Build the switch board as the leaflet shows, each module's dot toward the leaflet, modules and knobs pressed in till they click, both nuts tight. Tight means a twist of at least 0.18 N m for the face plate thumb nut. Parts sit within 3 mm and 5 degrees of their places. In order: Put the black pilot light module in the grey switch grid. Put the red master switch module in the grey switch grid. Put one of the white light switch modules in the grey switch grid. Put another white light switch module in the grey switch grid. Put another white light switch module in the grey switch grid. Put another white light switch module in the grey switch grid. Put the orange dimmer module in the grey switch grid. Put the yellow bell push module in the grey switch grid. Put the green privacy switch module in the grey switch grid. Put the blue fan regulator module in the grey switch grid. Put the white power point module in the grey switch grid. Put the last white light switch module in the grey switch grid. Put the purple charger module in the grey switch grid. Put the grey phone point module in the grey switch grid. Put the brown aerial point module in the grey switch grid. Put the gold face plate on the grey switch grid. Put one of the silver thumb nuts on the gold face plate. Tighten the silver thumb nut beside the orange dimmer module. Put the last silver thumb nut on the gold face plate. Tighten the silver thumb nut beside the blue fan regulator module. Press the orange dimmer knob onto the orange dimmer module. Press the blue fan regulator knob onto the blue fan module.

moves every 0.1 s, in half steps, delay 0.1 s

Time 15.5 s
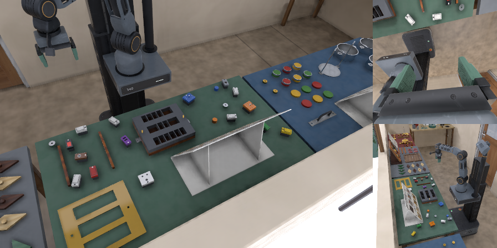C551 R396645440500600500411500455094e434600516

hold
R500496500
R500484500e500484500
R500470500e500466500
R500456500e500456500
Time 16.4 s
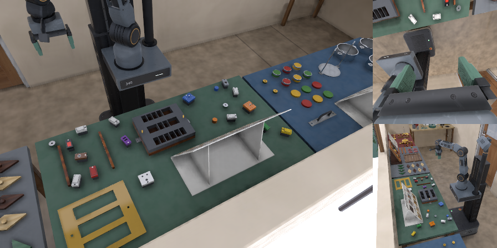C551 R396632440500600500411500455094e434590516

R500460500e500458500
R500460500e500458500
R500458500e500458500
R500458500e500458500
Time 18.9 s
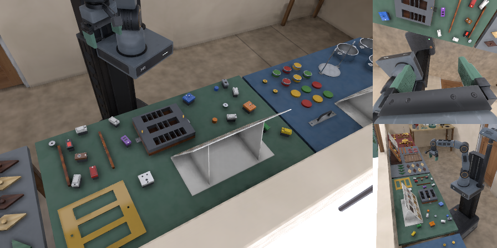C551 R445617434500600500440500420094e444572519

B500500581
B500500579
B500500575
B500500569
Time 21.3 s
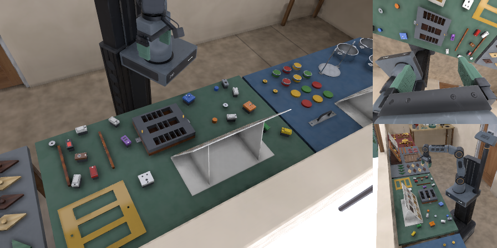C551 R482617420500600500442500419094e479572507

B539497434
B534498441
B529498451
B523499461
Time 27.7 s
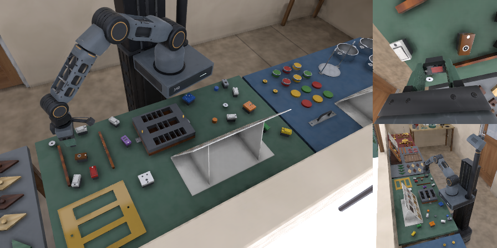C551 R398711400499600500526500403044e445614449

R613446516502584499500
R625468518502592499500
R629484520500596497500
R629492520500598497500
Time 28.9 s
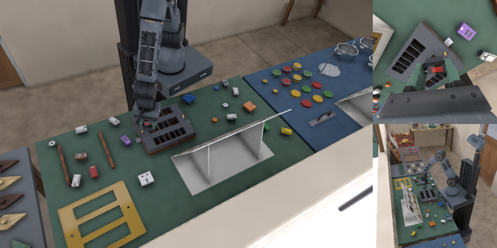C551 R478700412499600500403499523044e485582460

R619502517499592498500
R608504515500582500500
R589508514500568497500
R570514508500552497500
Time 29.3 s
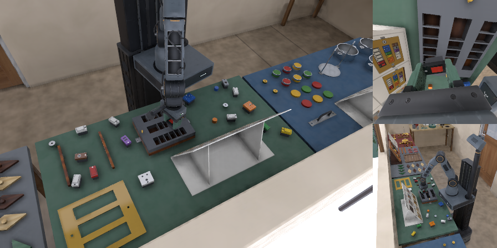C551 R502701416499600500435500576044e496580462

R548518505499534498500
R527518503500518500500
R511514502
R504508499
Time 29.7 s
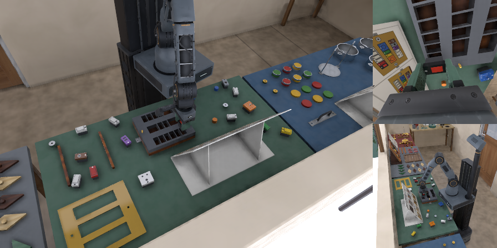C551 R510704417500600500454500589044e502582460

R502504499
R500502500
hold
hold
hold
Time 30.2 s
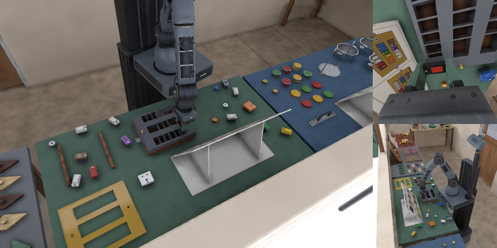C551 R511705417500600500453500589044e502583459

R501506502
R502512503
R502518503
R501524502
R501528502
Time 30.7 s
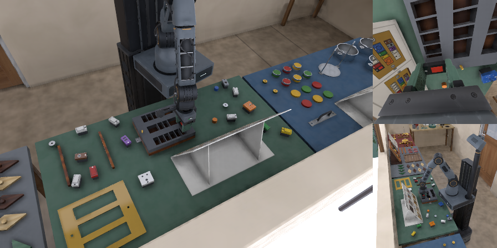C551 R511707417500600500453500589044e503584458

R502528499
R498530501
R498528501
R498522501500502500500
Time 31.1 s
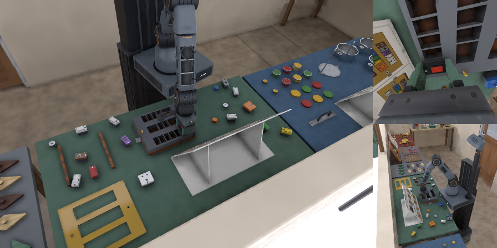C551 R511713417500600500453500588044e504587453

R498518501
R498510501
R498506501500500500500
R498504501
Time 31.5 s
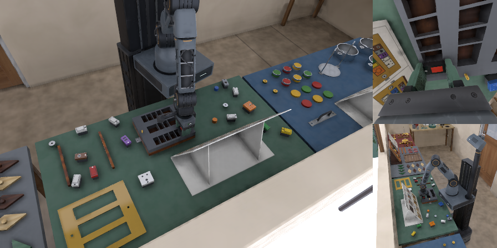C551 R511715417500600500454500589044e504588451

hold
hold
R498504501500500500520
R498502501
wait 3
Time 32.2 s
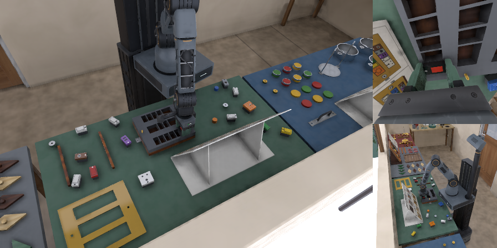C551 R511715417500600500454500589045e504588451

R500496500
R500486500
R497478500
R489478495
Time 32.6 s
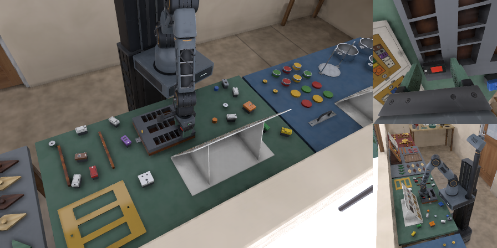C551 R511714417500600500454500589064e504588452

R476484488
R454492471500502500500
R433496460
R412498450500502500500
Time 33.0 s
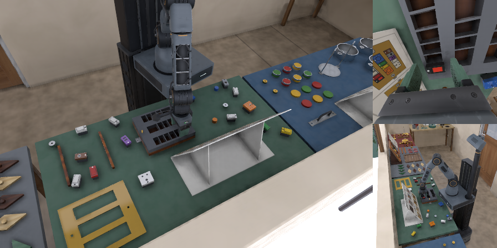C551 R506711414501600500454500589064e500586454

R397500444
R391502436501502502500
R389502433501504502500
R388504431
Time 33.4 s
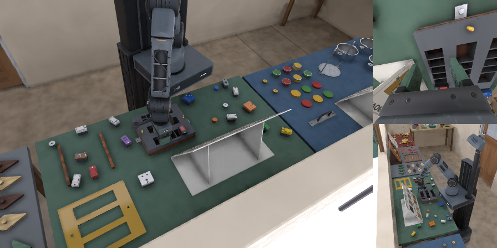C551 R485711403501600500456500590064e489590448

R387504434498502501500
R388500435498502501500
R391496436498504501500
R391496436
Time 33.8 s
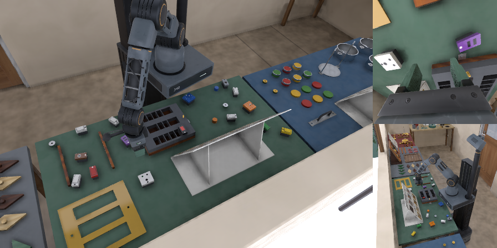C551 R461711388501600500457500590064e477598442

R393498435
R400502442500502503500
R413506452
R433512462500502500500
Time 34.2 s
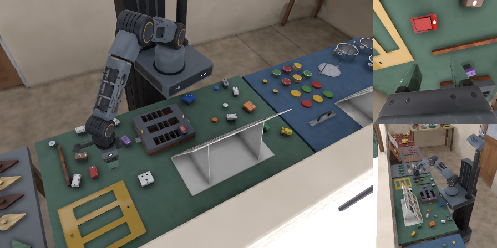C551 R439711375501600500459500591064e466610437

R452518471
R473520483
R487518492
R496512498
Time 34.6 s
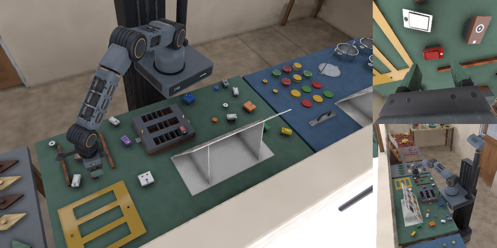C551 R428714369501600500460500592064e461621434

R499506498
R500502500
hold
hold
R499510498500502500500
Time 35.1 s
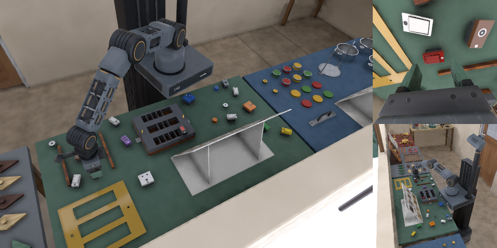C551 R427716369501600500460500592064e460623434

R497520500
R497524500500502500500
R497520500
R500514500
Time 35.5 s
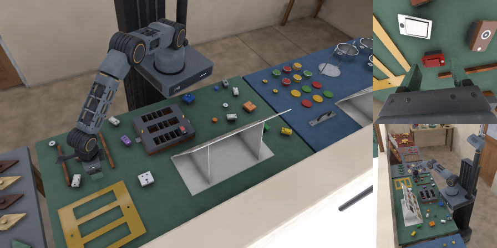C551 R426719369501600500461500592064e460625433

R500510500
hold
R500502500
hold
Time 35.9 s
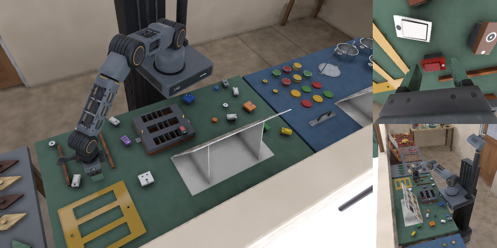C551 R426721369501600500461500592064e459627432

R500500500
R500500500500500500472
hold
hold
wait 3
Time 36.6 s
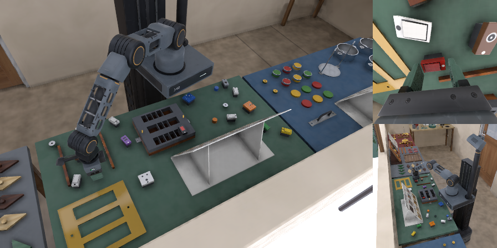C551 R426722369501600500461500592051e459627432

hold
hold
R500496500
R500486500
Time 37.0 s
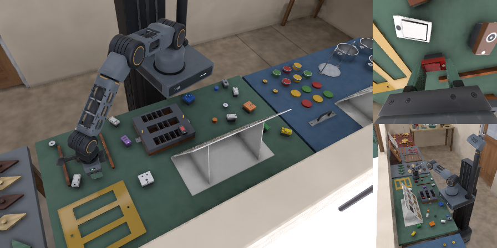C551 R426721369501600500461500592044e459627432

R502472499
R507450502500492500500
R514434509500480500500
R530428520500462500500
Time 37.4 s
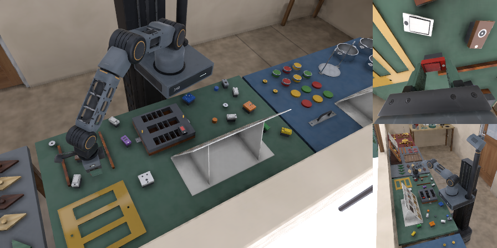C551 R427714369500600500457500590044e460623434

R548436529500444500500
R563454536500426500500
R575472542502412499500
R580488545503406500500
